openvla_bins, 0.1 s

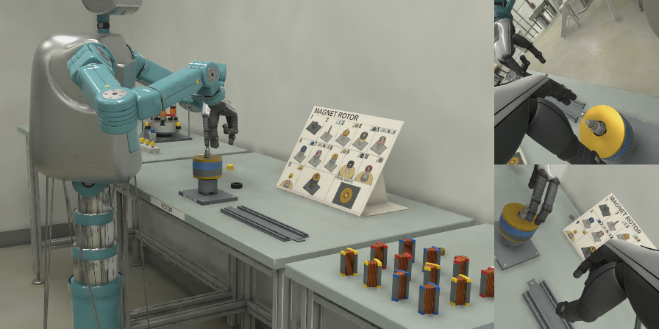R -65 -63 2000, -1 98 20, 62 -15 77, 29, tips 15 16 124, 15 77 126, 7 43 74. L -117 -77 2214, -2 98 21, -5 -21 98, 96, tips 15 12 123, 21 -106 124, 4 -107 125. Base. Camera 551, 1 -98 -20

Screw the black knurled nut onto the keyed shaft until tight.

128 128 128 128 128 128 78 128 128 128 128 128 128 128 128 128 129 128 129 128 126 128 255 128 126 129 128 131 129 128 128 128 128 128 128
